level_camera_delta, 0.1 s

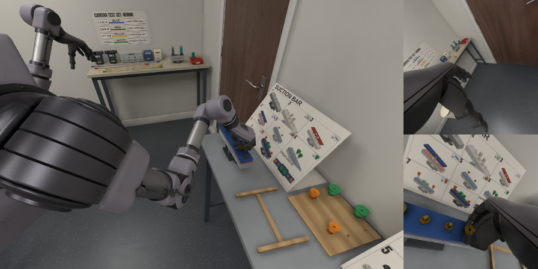R 170 520 579, 0 100 1, 100 0 -3, 19, tips 14 29 124, 22 63 125, 5 62 124, -12 43 56, -28 40 51. L -555 277 895, 0 100 0, -35 0 -94, 96, tips 15 12 123, 26 -105 124, 5 -106 125, -16 -106 122, -40 -102 103. Base. Camera 623, 0 62 79, 100 -1 0

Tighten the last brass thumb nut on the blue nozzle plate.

R500500501499476501501t500500500i500501500m500501500r500499501l500500500 L500500500 B500500500
